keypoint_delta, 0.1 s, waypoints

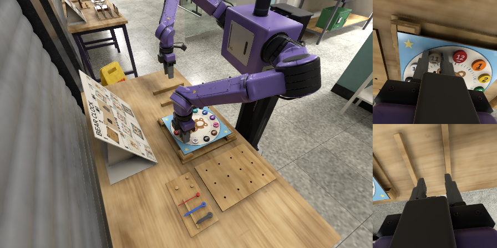R -102 512 858, 0 100 0, -47 0 88, 40. L -18 595 485, 0 100 0, -48 0 88, 26. Base. Camera 646, -1 73 69, 100 2 0

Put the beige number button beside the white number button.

R499500501501500499501501499 L500501500495500510505500490 B500500500
